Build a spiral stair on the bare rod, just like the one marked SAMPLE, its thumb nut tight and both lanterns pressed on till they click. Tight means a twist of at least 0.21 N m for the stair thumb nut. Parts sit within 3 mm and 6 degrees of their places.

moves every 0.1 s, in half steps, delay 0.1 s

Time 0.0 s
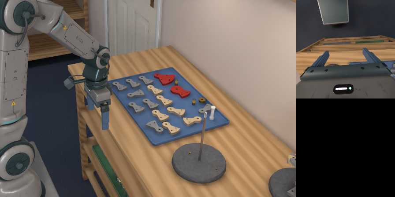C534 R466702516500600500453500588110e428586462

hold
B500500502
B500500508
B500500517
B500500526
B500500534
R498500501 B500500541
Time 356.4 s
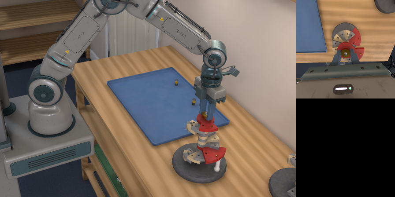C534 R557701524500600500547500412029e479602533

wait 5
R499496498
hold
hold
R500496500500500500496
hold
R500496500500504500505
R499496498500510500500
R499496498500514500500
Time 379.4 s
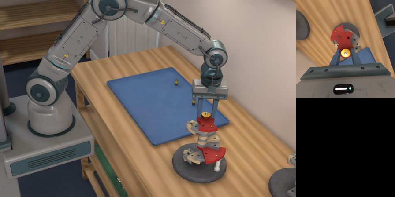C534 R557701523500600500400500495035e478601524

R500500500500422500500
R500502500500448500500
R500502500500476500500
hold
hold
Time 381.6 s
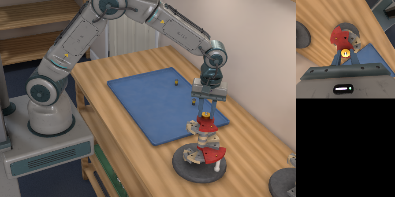C534 R557701523500600500403500523027e478601525

R502500499500530500500
R502500499500544500500
R502500499500554500500
R502500499500558500500
R502500499500558500500
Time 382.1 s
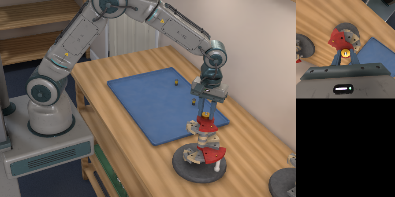C534 R556701522500600500414500551027e478601527

R502500499500550500500
R502500499500538500500
R502500499500522500500
hold
hold
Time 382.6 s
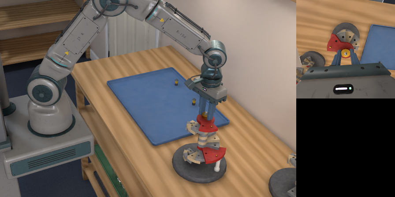C534 R556701522500600500439500580027e479601530

R502500499500516500500
R502500499500532500500
R502500499500544500500
R502500499500552500500
R503500501500558500500
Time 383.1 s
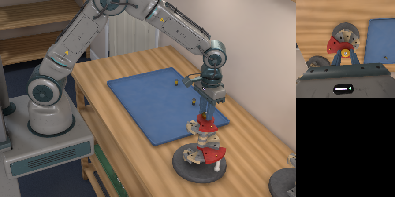C534 R556701522500600500457500590027e479601531

R503500501500558500500
R502500499500550500500
R499500498500540500505
R499500498500524500500
hold
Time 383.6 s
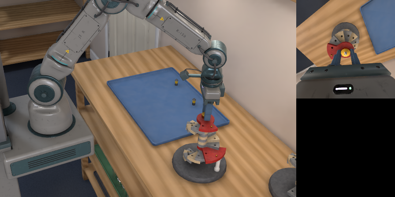C534 R556701523500600500501500600029e479602534

hold
hold
hold
R500500500500516500500
R500500500500532500500
R500500500500546500500
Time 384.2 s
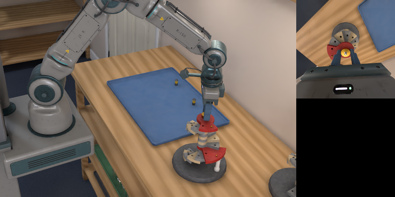C534 R556701523500600500509500600029e479602535

R500500500500554500500
R500500500500558500500
R500500500500558500500
R500500500500548500505
R499500498500538500500
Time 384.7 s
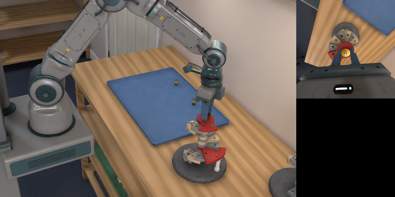C534 R556701523500600500554500584028e480602538

R499500498500524500505
hold
hold
R500500500
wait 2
R500500500500500500490
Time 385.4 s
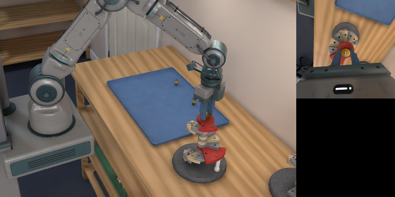C534 R556701523500600500568500573029e480602540

R500500500500502500500
R500500500500508500500
R500500500500514500500
R500500500500522500500
R500500500500526500500
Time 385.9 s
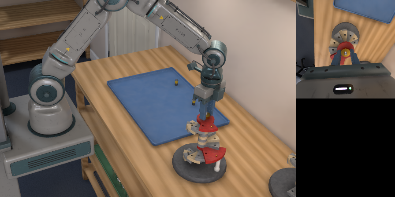C534 R556701523500600500572500569029e480602540

R500500500500524500500
R500500500500518500500
R500500500500512500500
hold
hold
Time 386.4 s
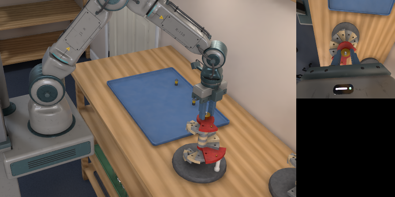C534 R556701523500600500582500557029e480603541

R501500502500506500500
R501500502500514500500
R499500503500520500500
R499500503500524500500
R501500502500522500500
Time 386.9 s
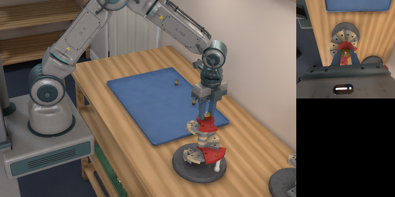C534 R556701523500600500588500548029e480603542

R501500502500518500500
hold
hold
hold
R502500499500506500500
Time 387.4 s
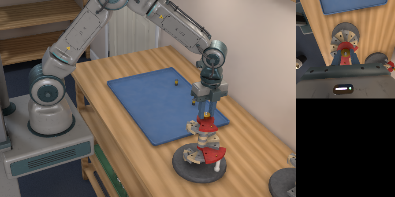C534 R556701524500600500592500538028e480603543

R502498499500512500500
R500498500500518500500
R501498502500522500500
R501498502500522500500
R501498502502518499500
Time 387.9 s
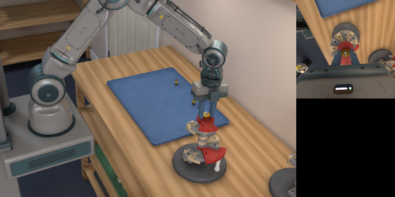C534 R556701524500600500597500526027e480603544

R503498501501514497500
hold
hold
R502498499500504500515
R502498499500504500509
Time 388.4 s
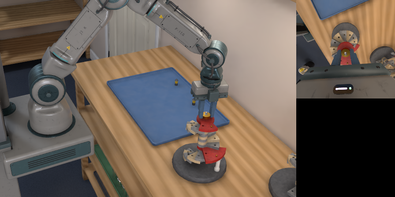C534 R556701524500600500598500520033e480603544

R500498500
R498488501
R498474501
R498462501
R498460501
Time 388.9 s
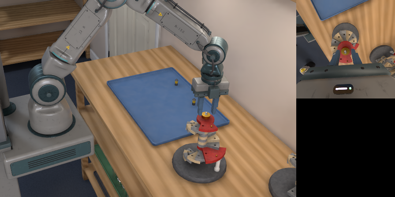C534 R556697524500600500598500519036e479603544

R500474500
hold
hold
hold
hold
R500498537510500501503
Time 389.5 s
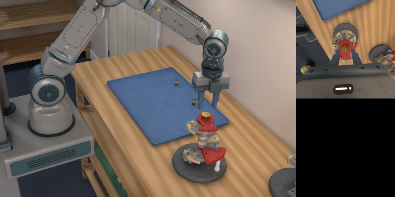C534 R556693524500600500598500519036e477601544

R501500578518500503500
R501508603524500505496
R503518609526502506494
R505524610528502505500
R505526610528500505500
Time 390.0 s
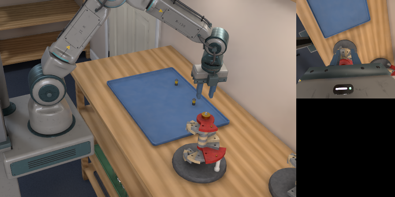C534 R556695546497598519598500517033e478602546

R505530610528500505500
R509536608528502505500
R508542602525502504500
R506548598523502503503
R505554596523502503500
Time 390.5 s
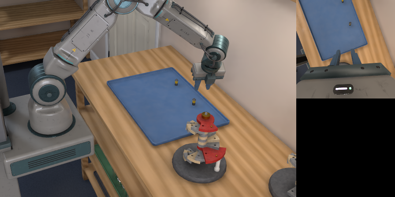C534 R558705575493591541599500517034e485608549

R505558594523502503495
R505560589520502502500
R501558587520502502500
R501560587520502502500
R502562584519502501500
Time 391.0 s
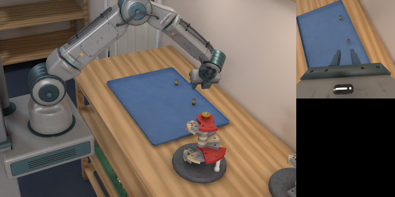C534 R559720600491581558599501515031e494619554

R502562584519502501500e534556522
R500562581517502502503
R500562560513502502500
R500562537510502501500
R501560513504502500496
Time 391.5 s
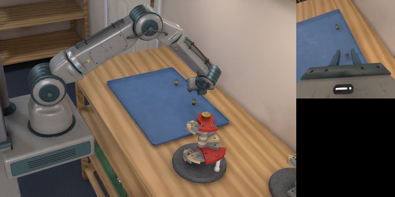C534 R559737619490572569599501514034e503633559

R501556502502500499500
R500542500
R500526500
R502514499
R502510499
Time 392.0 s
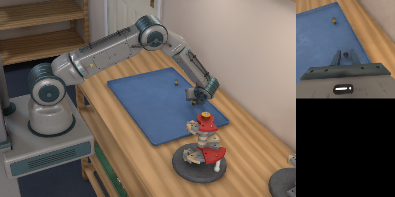C534 R559748620490571570599500514030e508643559

hold
hold
hold
R502504499500500500496
R501508497500500500493
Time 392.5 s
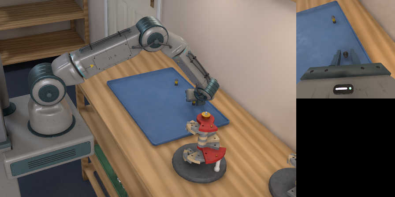C534 R559749620490571570599500514027e508644559

R501510497
R501508497
R502506499
hold
hold
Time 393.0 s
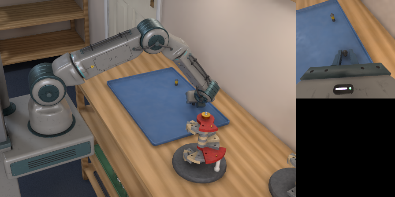C534 R560751620490571570599500514023e509646559

R499500498500500500477
hold
hold
hold
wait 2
R501476502
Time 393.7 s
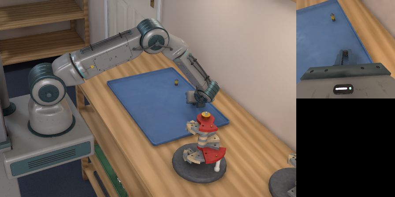C534 R560751620490571570599500514015e509646559

R501450502
R502428492
R502418476
R505418453
R506424434
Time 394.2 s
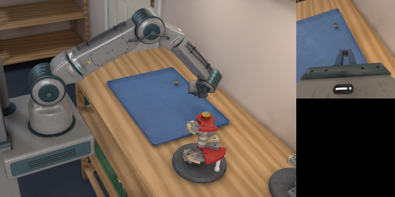C534 R560735616490571570599500514015e505636557

R505432424
R504432422
R504430422
R505430421
R507432420
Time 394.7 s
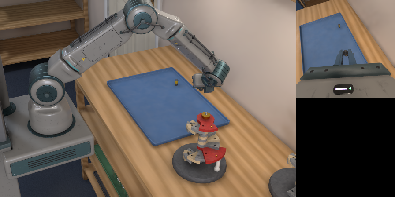C534 R562716596491571570599500513015e499622547

R508432422
R508434422
R510436421
R511440418
R509446414
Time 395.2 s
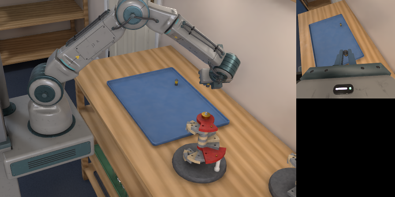C534 R564698574490571570599500514015e494615537

R509450412
R509454407
R507460404
R508466401
R507474399
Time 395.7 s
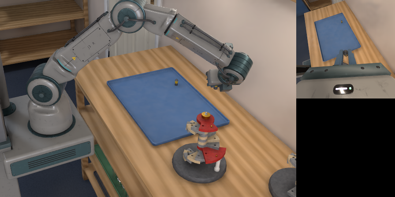C534 R566686549490571570599500513015e492613527

R506482398
R504488394
R503494392
R506494393
R507492395
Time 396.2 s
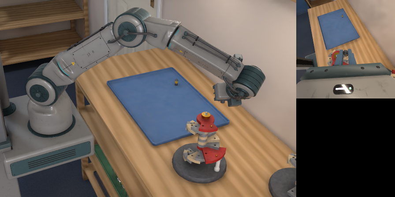C534 R567682521490571570599500514015e495618515

R507498399
R506512409
R503542436
R499570466
R499584491e516526500
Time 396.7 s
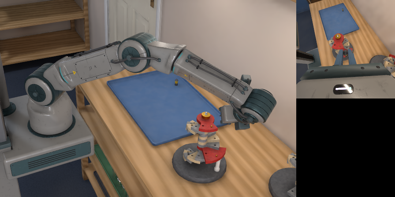C534 R568687498490571570599500514015e499631501

R499586503
R499584510
R498578513
R496560525
R493546541
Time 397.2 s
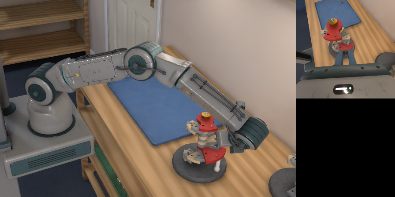C534 R568709500490571570599500514015e503637501

R494536550
R492530546
R495522531
R498516513
R499512503
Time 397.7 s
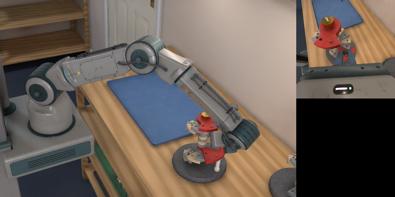C534 R567717511490571570599500514015e504635506

R501508502
R499504503
hold
hold
hold
R499506498
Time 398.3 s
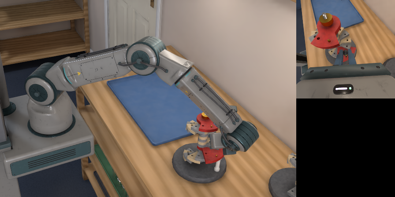C534 R566719511490571570599500514015e505636506

R499514498
R499520498
R497522499
R499522498
R499520498
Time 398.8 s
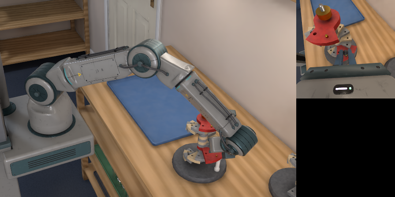C534 R566723511490571570599500514015e505638506

R500514500
R500510500
hold
hold
hold
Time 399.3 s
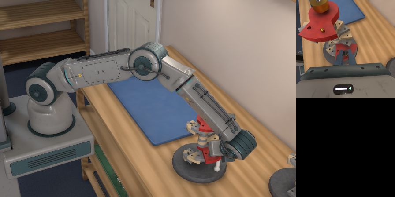C534 R566726510490571570599500514015e506640505

R500504500
R500506500
R500506500
R500506500
R499506498
R499506498
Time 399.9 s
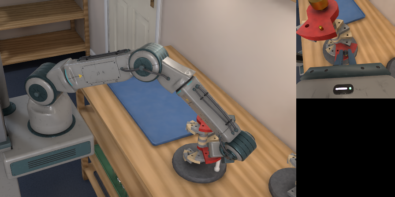C534 R566728510490571570599500514015e507641505

R499506498
R501506497
R502504499
hold
hold
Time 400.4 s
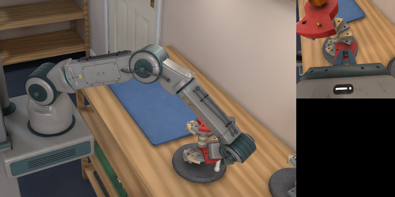C534 R566729510490571570599500514015e507642505

hold
R499504498
R499506498
R500508500
hold
R500510500
R500512500
R499514498
R499516498
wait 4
R499518498
hold
R500520500
hold
hold
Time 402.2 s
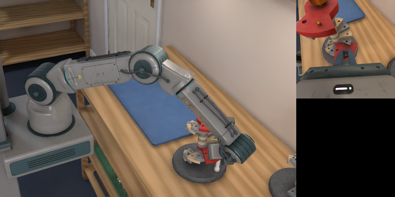C534 R566729510490570571599500514015e507643504

hold
R500516500
R500512500
R500508500
R500504500
R500500500
R500498500
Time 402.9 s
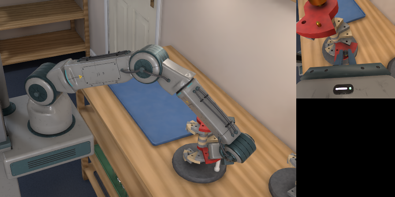C534 R566729510490571570599500514015e507642505

hold
R500496500
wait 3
R500494500
R499492498
R499496498
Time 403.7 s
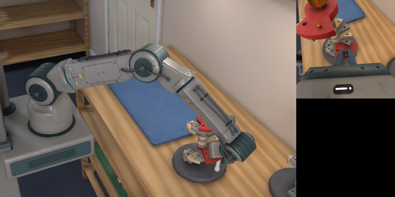C534 R566728510490571570599500514015e507641505

hold
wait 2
R500502500
R500504500
R500506500
R499506498
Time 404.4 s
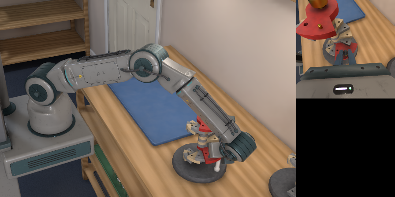C534 R566728510490571570599500514015e507641505

R499506498
R499506498
R500508500
R499510498
R499512498
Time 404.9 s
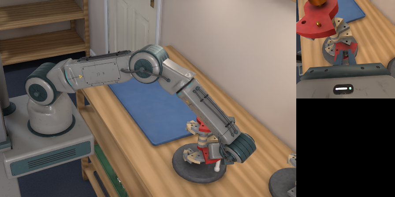C534 R566729510490570570599500514015e507642505

R500514500
R500516500
R500518500
hold
R500520500
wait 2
R499516498
R499510498
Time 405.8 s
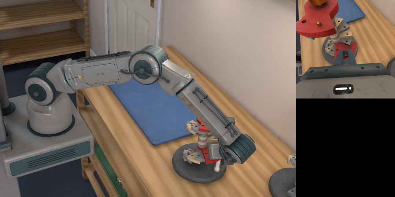C534 R566729510490570571599499514015e507643504

R497506499
R497502499
R497500499
R499498498
hold
R499496498
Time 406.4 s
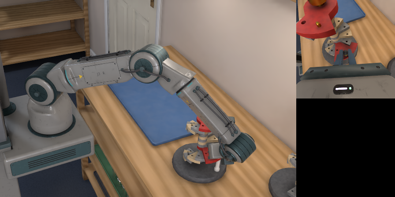C534 R566729510490571570599500514015e507642505

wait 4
R499498498500500500515
hold
R500500500
hold
R500500500
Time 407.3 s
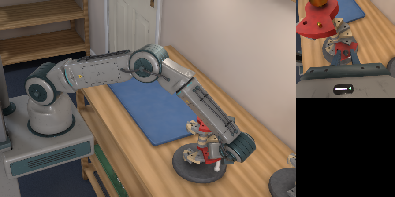C534 R566728510490571570599500513030e507641505

R502494492
R503488482
R504484475
R504480470
R503480468
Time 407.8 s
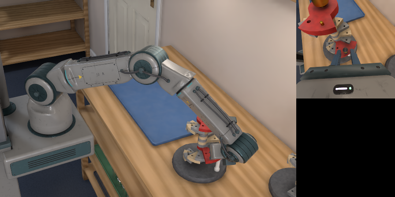C534 R567726507490571570599500514030e507642503

R504480470
R503484477
R503490485
R501494490
R500496493
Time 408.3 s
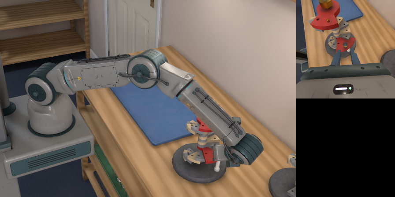C534 R568722500490571570599500514030e506644500

R500498496
hold
hold
hold
R500474500
